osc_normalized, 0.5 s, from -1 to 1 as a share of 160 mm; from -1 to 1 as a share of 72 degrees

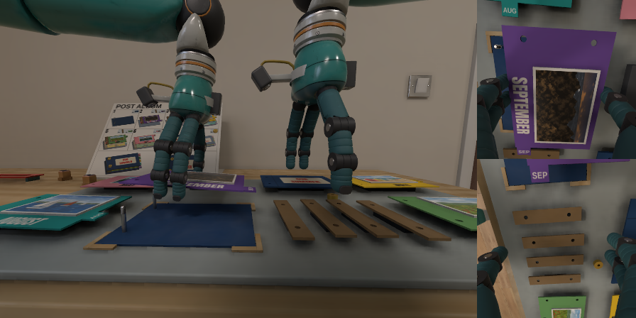R 418 -94 84, 0 0 -100, 100 -2 0, 122, tips 0 -70 145, 12 69 147, -12 69 147. L 452 89 62, -2 11 -99, 100 -2 -2, 105, tips 0 61 146, 12 -61 147, -12 -61 147. Base. Head 1 6. Camera 187 2 118, 99 2 -10, 2 -100 0

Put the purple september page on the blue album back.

[0.000, 0.000, 0.000, 0.000, 0.000, 0.000, -0.93, 0.000, 0.000, 0.000, 0.000, 0.000, 0.000, 0.000, 0.000, 0.000, -0.019, -0.011, 0.003, -0.025, -0.006, 0.017, -0.43, 0.000, 0.000, 0.000, 0.000, 0.000, 0.000, 0.000, 0.000, 0.000, 0.000, 0.000, 0.000, 0.000, 0.000]
